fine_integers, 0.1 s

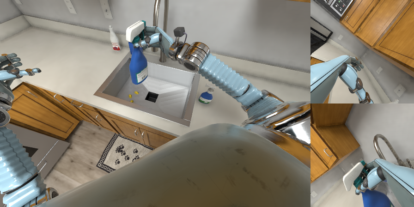R 522 -151 1240, 29 93 -24, 96 -29 5, 25, tips 16 63 129, 25 106 128, 7 103 128, -11 102 123, -28 99 106. L 609 283 1207, 59 -78 -20, -81 -59 -7, 108, tips 16 -23 126, 25 -155 127, 7 -155 127, -11 -156 122, -28 -156 103. Camera 82 -29 1482, 48 -22 -85, -42 -91 0
52152,-15125,123990,-16110,-12499,-13137,2454,1625,6334,12947,2527,10565,12766,705,10312,12829,-1111,10165,12312,-2794,9850,10589,60871,28252,120652,18403,-10022,15597,10800,1610,-2289,12635,2490,-15524,12731,653,-15512,12729,-1135,-15584,12245,-2796,-15572,10311

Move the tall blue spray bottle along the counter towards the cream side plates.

54420,-9761,123871,-15695,-12795,-12785,981,1942,8921,12238,2306,8955,12323,581,9168,12440,-1112,9862,12295,-2787,9837,10585,61472,28063,117888,18686,-9633,15589,10800,1609,-2289,12635,2492,-15526,12730,655,-15508,12731,-1135,-15583,12245,-2797,-15570,10314
